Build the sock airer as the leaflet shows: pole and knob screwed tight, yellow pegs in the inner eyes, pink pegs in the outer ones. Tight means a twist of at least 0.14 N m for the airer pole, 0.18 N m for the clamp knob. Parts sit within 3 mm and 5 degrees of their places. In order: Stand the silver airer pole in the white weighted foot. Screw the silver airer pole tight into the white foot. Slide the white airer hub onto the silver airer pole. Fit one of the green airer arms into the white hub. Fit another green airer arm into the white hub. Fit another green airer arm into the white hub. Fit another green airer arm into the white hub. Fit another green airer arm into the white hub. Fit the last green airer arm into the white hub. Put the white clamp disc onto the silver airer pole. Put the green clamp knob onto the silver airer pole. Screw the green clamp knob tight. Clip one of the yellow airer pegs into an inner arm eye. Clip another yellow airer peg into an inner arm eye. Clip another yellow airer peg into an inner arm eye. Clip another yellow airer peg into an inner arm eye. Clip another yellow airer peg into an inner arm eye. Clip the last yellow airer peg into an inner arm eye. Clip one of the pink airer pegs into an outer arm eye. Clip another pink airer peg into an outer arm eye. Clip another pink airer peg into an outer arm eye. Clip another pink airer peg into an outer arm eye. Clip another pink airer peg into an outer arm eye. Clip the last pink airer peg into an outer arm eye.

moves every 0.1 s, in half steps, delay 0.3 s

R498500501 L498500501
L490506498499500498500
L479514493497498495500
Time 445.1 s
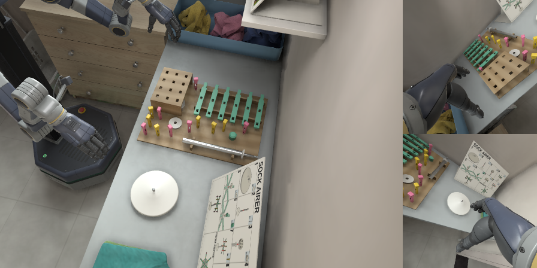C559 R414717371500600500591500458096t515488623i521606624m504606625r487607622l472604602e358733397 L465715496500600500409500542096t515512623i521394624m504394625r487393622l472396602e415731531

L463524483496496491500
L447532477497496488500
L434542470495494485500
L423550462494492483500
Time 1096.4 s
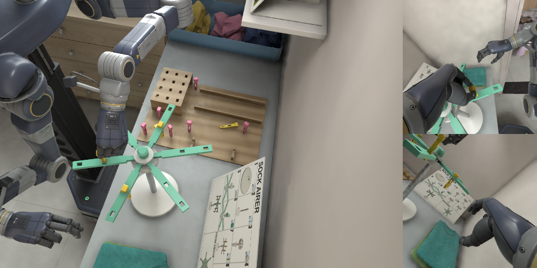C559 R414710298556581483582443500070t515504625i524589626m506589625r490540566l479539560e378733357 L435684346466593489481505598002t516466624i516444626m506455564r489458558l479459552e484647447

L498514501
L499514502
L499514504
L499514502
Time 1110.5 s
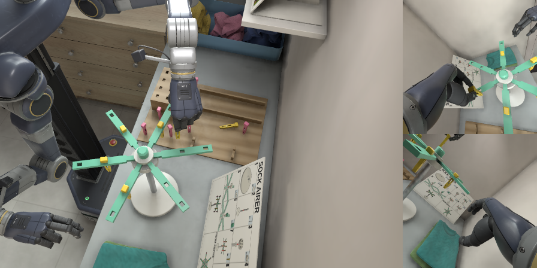C559 R414710298556581483582443500070t515504625i524589626m506589625r490540566l479539560e378733358 L487672359491600499484499599004t515468624i516442625m507456565r490458557l479459552e487642461

hold
hold
hold
hold
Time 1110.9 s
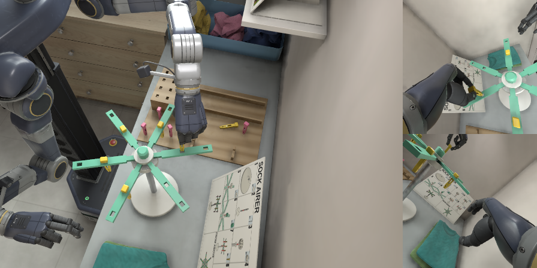C559 R414710298556581483582443500070t515504625i524589626m506589625r490540566l479539560e378733358 L489677354492600499484499599004t515468624i516442625m507456565r490458557l479459552e487646455

hold
hold
L497500503
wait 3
L501504502
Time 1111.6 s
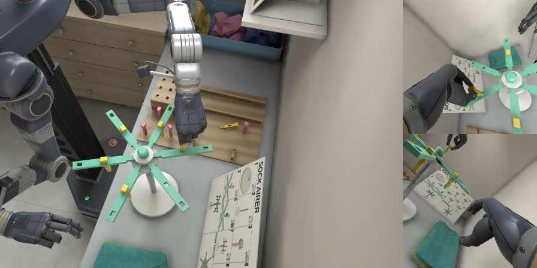C559 R414710298556581483582443500070t515504625i524589626m506589625r490540566l479539560e378733358 L489676354492600499484500599004t515468624i516442625m507456565r490458557l479459552e487645455

L500508500
L500510500
L500510500
hold
hold
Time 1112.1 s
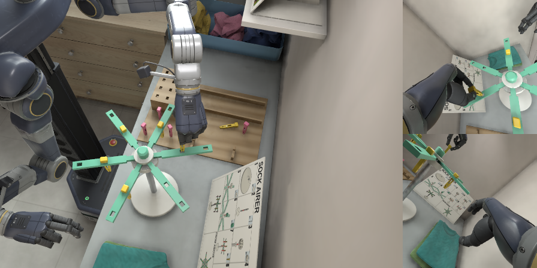C559 R414710298556581483582443500070t515504625i524589626m506589625r490540566l479539560e378733358 L489677353492600499484500599004t515468624i516442625m507456565r490458557l479459552e487646455

hold
L496502501
L494504502
L495506504
L497508503
L499508502e501496502
